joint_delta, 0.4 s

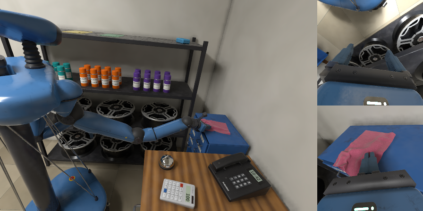R joints 30 55 53 14 -42 166, 818 -603 909, 87 -32 -39, -35 -94 -1, 4. L joints -1 -25 134 0 -101 1, 302 212 609, 14 0 -99, 0 100 0, 94. Torso joints 444. Camera -105 -918 1513, 67 58 -47, 69 -72 9

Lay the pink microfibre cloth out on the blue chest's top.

R499528439507528490503 L499501500499499501500
